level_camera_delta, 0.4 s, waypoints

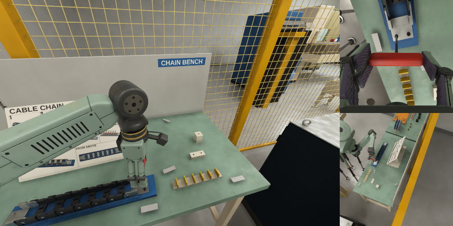R -91 360 246, 0 100 -1, -3 1 100, 79. Base. Head -20 31. Camera 502, 0 52 85, 100 0 0

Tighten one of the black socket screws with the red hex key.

R499501499501599500491 B500500500
